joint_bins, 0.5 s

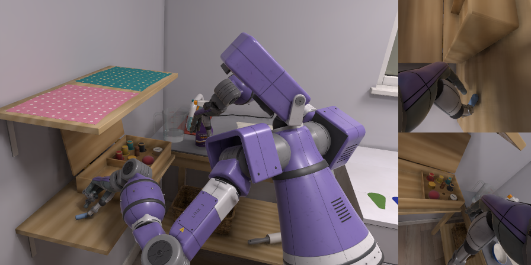R joints 138 10 -80 117 -106 104 -77, 413 76 183, 0 0 -100, 100 0 0, 96, tips 15 -12 123, 21 106 124, 4 106 125, -13 107 122. L joints 1 56 35 131 23 -75 -3, 402 513 29, 5 68 -73, -100 8 0, 14, tips 15 -26 125, 15 -68 125, 6 -43 74, -10 -40 66. Torso joints 356. Base. Camera -469 758 676, 73 -56 -40, -58 -81 6

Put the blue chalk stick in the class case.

128 128 128 128 128 128 128 255 128 128 128 128 128 128 128 128 128 128 128 128 126 126 125 131 119 129 129 38 128 128 128 128 128 128 128 128 128 128 128 128 128 128 128 128
